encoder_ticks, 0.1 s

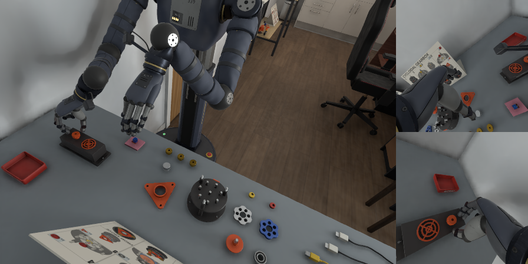R joints 39 8 -38 81 -8 -102 77, 613 -146 73, 0 0 -100, 66 -75 0, 32, tips 19 22 125, 24 69 125, 6 69 125, -10 40 66, -21 39 60. L joints 43 8 -24 106 11 -109 27, 581 119 240, 0 0 -100, -100 0 0, 96, tips 15 12 123, 21 -106 124, 4 -106 125, -13 -107 122, -28 -104 102. Torso joints 787. Base. Camera 958 429 675, -67 -23 -70, -44 89 13
2492,2136,1610,2972,1955,883,2922,32,19,22,125,24,69,125,6,69,125,-10,40,66,-21,39,60,2540,2142,1772,3259,2169,812,2355,96,15,12,123,21,-106,124,4,-106,125,-13,-107,122,-28,-104,102,787,0,0,2048

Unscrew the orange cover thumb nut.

2524,2096,1603,2898,1947,902,2927,29,13,25,124,24,69,125,7,69,125,-10,40,66,-22,39,59,2541,2143,1775,3252,2172,818,2353,96,15,12,123,21,-106,124,4,-106,125,-13,-107,122,-28,-104,102,787,0,0,2046
